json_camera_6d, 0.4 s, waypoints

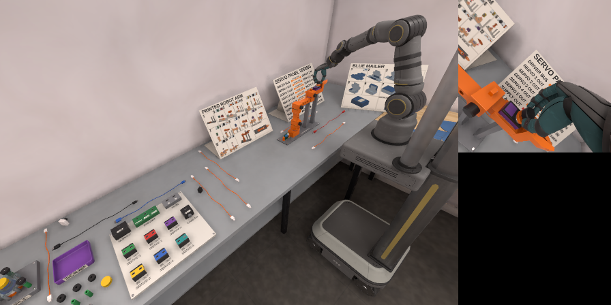R 527 -419 1235, 11 77 62, -61 -44 66, 15, tips 13 25 104, 19 54 105, 6 51 105. Base. Camera 785, -11 -78 -62
{"arm": {"position": [0.527, -0.419, 1.235], "rotation": [-0.783, 0.456, -0.422, -0.611, -0.442, 0.657], "gripper": 0.015, "thumb": [0.013, 0.025, 0.104], "index": [0.019, 0.054, 0.105], "middle": [0.006, 0.051, 0.105]}, "base": [0.000, 0.000, 0.000]}

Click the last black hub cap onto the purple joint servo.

{"arm": {"position": [0.527, -0.415, 1.237], "rotation": [-0.783, 0.457, -0.422, -0.611, -0.442, 0.657], "gripper": 0.000, "thumb": [0.014, 0.037, 0.101], "index": [0.019, 0.048, 0.103], "middle": [0.005, 0.045, 0.102]}, "base": [0.000, 0.000, 0.000]}
